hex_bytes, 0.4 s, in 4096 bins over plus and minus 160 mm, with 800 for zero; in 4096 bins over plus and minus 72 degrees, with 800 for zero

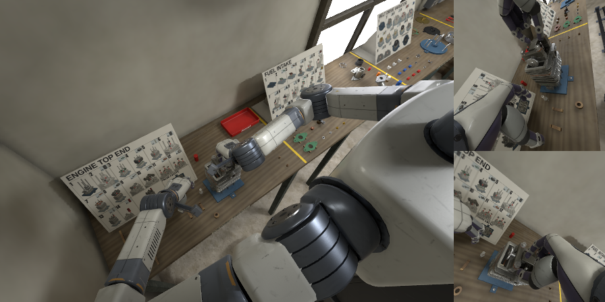R -8 702 398, 0 100 0, -48 0 88, 15, tips 23 25 125, 21 67 125, 7 44 74, -10 40 66, -21 39 60. L -152 781 296, 0 100 0, -22 0 -98, 81, tips 15 2 124, 24 -95 125, 6 -95 125, -10 -40 66, -22 -39 59. Base. Camera 950, 0 84 54, 100 0 0

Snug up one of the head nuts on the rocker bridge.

79A8148047FD7FE67CD6A800800800800800800800800800800800800800800800800800800800800800268800800800800800800800800800800800800800800800800800800
